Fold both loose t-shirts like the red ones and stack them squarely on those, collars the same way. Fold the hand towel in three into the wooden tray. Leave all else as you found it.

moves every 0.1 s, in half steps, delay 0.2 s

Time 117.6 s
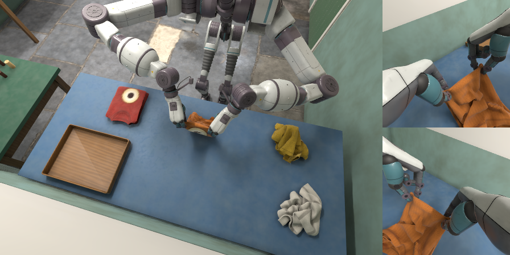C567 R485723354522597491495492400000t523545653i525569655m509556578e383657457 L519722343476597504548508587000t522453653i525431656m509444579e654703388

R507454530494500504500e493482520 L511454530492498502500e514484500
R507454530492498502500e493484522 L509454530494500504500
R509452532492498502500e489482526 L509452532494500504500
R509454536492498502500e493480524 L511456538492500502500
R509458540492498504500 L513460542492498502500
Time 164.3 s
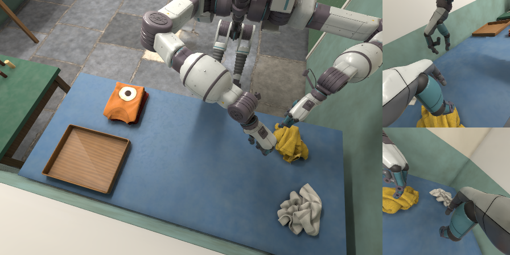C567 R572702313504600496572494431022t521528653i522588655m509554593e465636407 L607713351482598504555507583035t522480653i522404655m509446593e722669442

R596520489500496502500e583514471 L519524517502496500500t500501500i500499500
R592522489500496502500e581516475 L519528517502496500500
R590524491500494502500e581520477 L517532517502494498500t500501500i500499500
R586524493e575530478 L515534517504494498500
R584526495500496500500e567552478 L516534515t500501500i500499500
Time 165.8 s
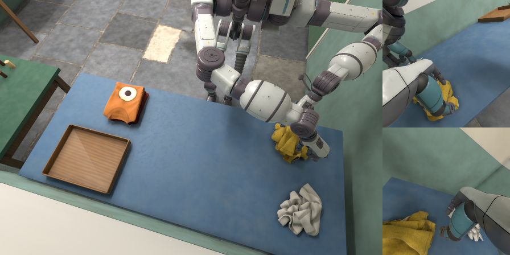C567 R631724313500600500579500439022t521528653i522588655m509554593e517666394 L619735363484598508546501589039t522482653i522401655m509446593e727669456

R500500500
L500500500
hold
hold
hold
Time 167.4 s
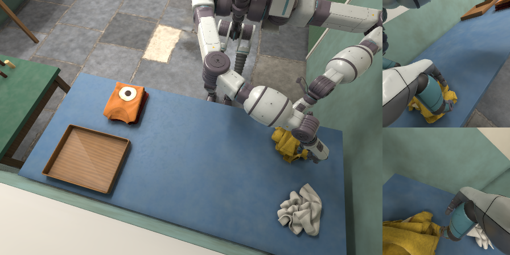C567 R634734313500600500582500443022t521528653i522588655m509554593e522674395 L620746364496600501567502574026t522474653i522410654m508446592e726670454

R502520500e504506500 L500522502t500499500i500501500m500499500
R500520500e502504500 L500520500t500498500i500502500
R500520500 L500520500t499503501i499496501m500500502
R500522500 L500522500t500502501m500500501
R500524500 L500522500
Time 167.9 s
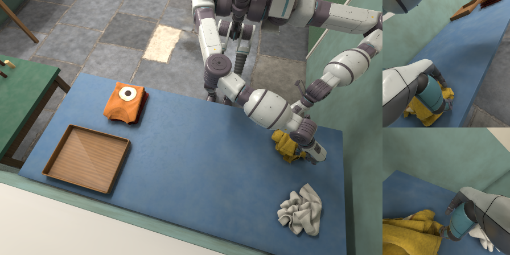C567 R635740312500600500583500444022t521528653i522588655m509554593e523677395 L620752365499600499573502568023t522472653i522412654m508445592e726670453

R500522500 L500522500
R500520500 L500520500
R500512500e500516502
L500504500
hold
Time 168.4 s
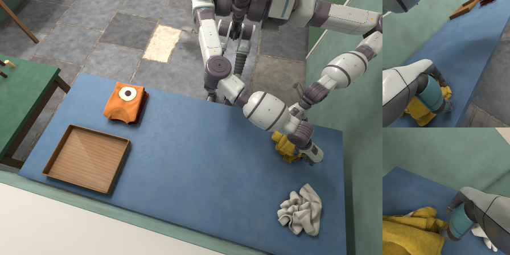C567 R635745312500600500583500444022t521528653i522588655m509554593e524680395 L620757365499600499573502568026t521474653i522410655m508446593e725671451

hold
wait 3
R498506500
R496510502t500501500i500499500 Lt500497500i500503500
Lt500496499i500504499
R496502502t501506499i501494499m500500498 Lt500491498i501509498m500500498
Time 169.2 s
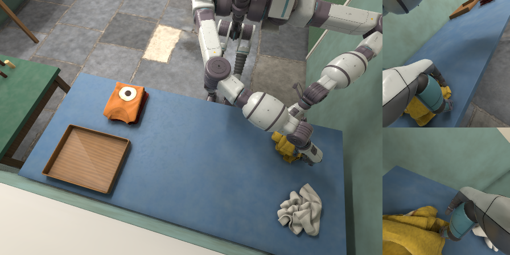C567 R635746313500600500583500444022t521528653i522587655m509554593e523682395 L620757365499600499573501568026t521474653i522410655m508446593e725671451

R496500502t500502500i500498500m499500500 Lt501482496i502516496m500501496
R494500502t500503500i500496500 Lt502476494i503522494
R496500502t500502501i500498501m500500501 Lt502480495i503518495m500500496
R496500504t499504500i500496500 Lt501487497i502512497m500500496
R496500504t500503500i501495500 Lt501491498i501508498m500500496
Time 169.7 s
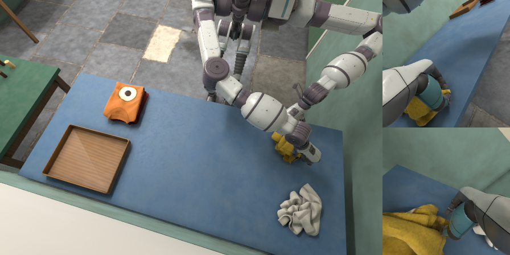C567 R633747313500600500583500444016t522532653i523583655m508554592e521682395 L620757365499600499573502568000t523453649i525431650m508446588e725671451

R496500504t500504500i501494500 Lt501490497i502510497m500500496
R496500502 Lt501488497i502512497m500500496
R496500502t500505500i500495500 Lt501488496i502513496m500500496
R496500502i500495500 Lt501487496i502514495m500500496
R496500504t499504500i500495500 Lt501485495i502515494m500499497
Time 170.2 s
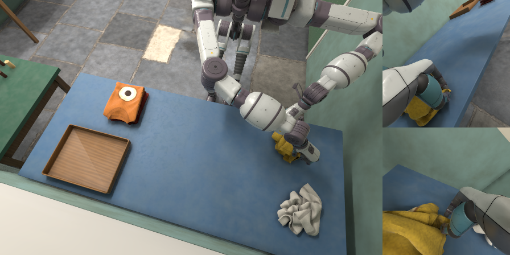C567 R632747314500600500583500444007t522538653i524576655m509554593e519681395 L620757365499600499573502568000t523452650i525431652m509446582e725671451

Rt500504500
Rt500504500 Lm500498499
Rt500502500i500499500 Lt502484495i503516494
Rt501508498i502490497m500500498
Rt502517494i504480493m500500496
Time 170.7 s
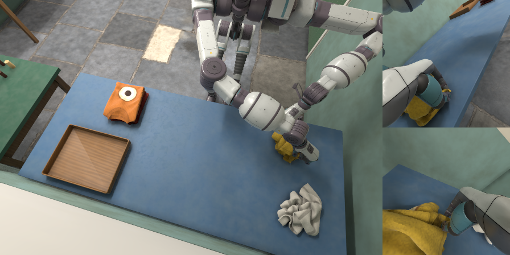C567 R632747314500600500583500444000t522543653i524571655m509554593e518681395 L620757365499600499573502568000t522452651i525431652m509444579e725671451

Rt502522491i504476490 Lt502484494i503518493
Rt502520492m500500496
Rm500500496 Lt501483494
Ri494484492m500500496
Rt504516494m500500496
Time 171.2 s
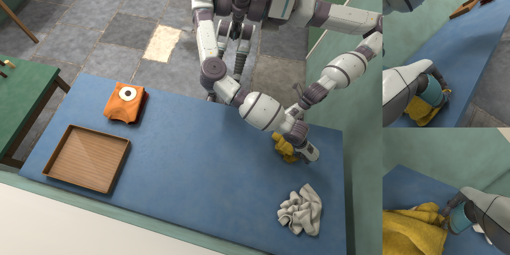C567 R632747314500600500583500444000t520551650i535561653m509554587e519681395 L620757365499600499573502568000t523452651i525431653m509444579e725671451

Ri496485493m500500496 Li503519493
Ri504482492m500500496 Lt502482493
Rm500500496
Rt508516495i499482492m500501497 Lt501481493i502519492
Ri498483492
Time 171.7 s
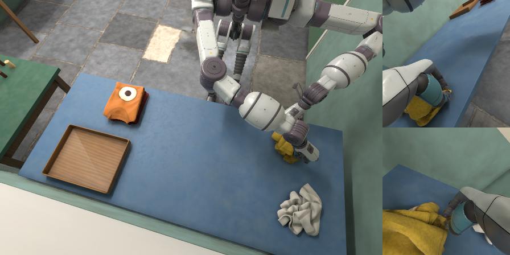C567 R632747314500600500583500444000t516551650i531562653m509554581e519681395 L620757365499600499573502568000t523452652i526432654m509444579e725671451

Rm500501499
Rt508517494i498482492 Lt502480492
Rt507517494
R496486496 L500490500
R492468492498500498500t511518494i504480491 L498478502498500500500
R490454490498502498500i504479491 L498468502498500502500i504520492
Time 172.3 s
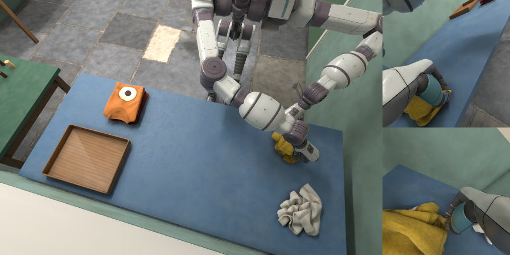C567 R632746314500600500583500444000t513551650i525563654m509555579e518681395 L620757365499600499573502568000t522452652i525432653m509444579e725671452

R490450490498502496500e484472497 L496464502
R492446490498502496500t511519494 L496460500
R490446488498502498500 L496460500498500502500
R488446488498502498500 L498462502
R484446485498504498500t511520493 L498460502
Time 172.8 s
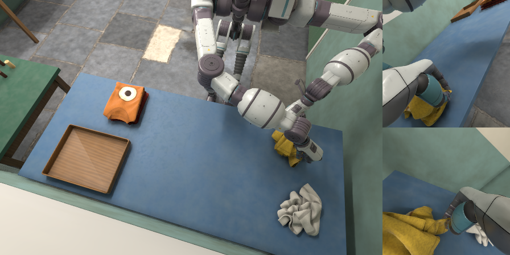C567 R629733311503600498582497443000t513550651i526562654m509555579e515675394 L619747365497600498573503568000t523452652i528433654m509444579e726670454

R482448485498504496500i504479490 L496458502500500502500
R480452485e482474501 L496456500
R475454483498502498500 L496454500498502502500
R469452483498504498500 L496456500498504502500e504502508
R476468489 L498470500
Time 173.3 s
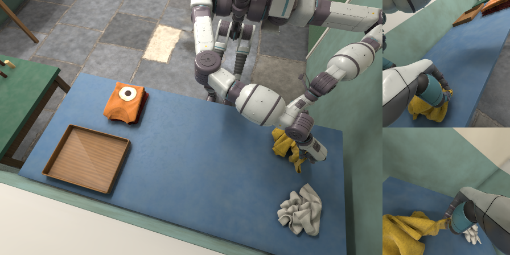C567 R625720307505600496581494441000t513551651i525562654m509555579e511668394 L618736365496600496573505568000t523452652i528433654m509444579e727668457

R490486496500502498500
L500498498
hold
R500500500
hold
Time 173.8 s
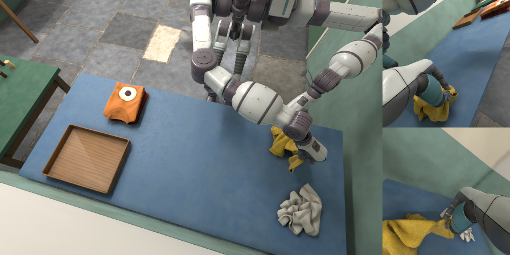C567 R622716306506600496580493440000t513551651i525562654m509555579e508667394 L618733365495600496574506567000t523452652i528433654m509444579e727669457

R498498500
R498498500 L498500502
R498500500
L498500500
hold
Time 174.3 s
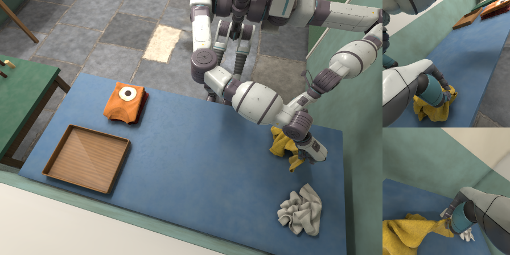C567 R622716306506600496580493440000t513551651i525562654m509555579e508667394 L618733366495600496574506567000t523452652i528433654m509444579e727669457

hold
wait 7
R480482493498502500500 L498480498498504502500
R460464485498504498500 L496462496498506502500
R443452480498504496500e456474503 L494450494498506502500
R442454484498504496500 L490450492498506502500
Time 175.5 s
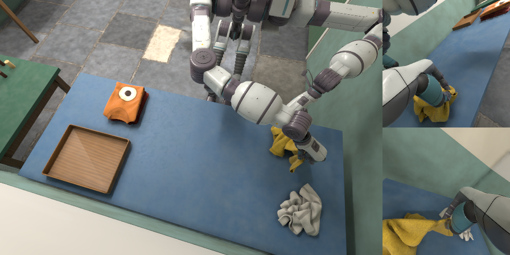C567 R618713304506600495579492439000t513551651i525562654m509555579e504666394 L618729365494600495575507565000t523452652i528433654m509444579e727668457

R439454484498504498500 L492452490498508504500
R438460488498504498500 L492454488498508504500
R436460490498504498500 L492452486498506502500
R434460494498504498500 L493450484498506502500
R434460498498504496500e440482512 L490450486498508502500
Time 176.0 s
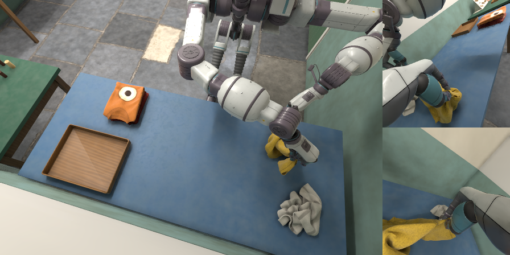C567 R603702301509599492576488436000t513551651i525562654m509555579e492661395 L615717362492599494579511561000t523452652i528433654m509444579e727668455

R438460502498504496500e444478512 L490452486498508504500
R440462508498504498500e443476514 L493452484500506504500
R444462512498504498500 L493452482498506504500
R442468512500504498500 L493456484498508502500
R442464512498502496500 L491454482498506502500
